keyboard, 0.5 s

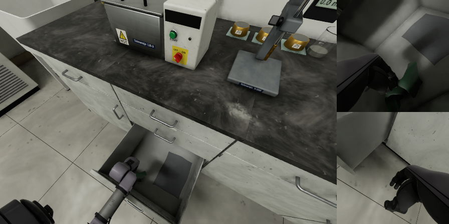R 223 813 -225, -21 90 -38, 43 43 79, 41, tips 15 19 124, 23 75 125, 5 75 125, -11 40 66, -27 38 59. L -222 906 136, -22 95 -22, -43 -29 -85, 0, tips 14 -39 124, 21 -50 125, 5 -48 125, -12 -43 55, -28 -40 51. Base. Head 29 57. Camera 1170, 0 84 54, 100 0 0

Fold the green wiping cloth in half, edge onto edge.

L> d10 f22 w17 l1
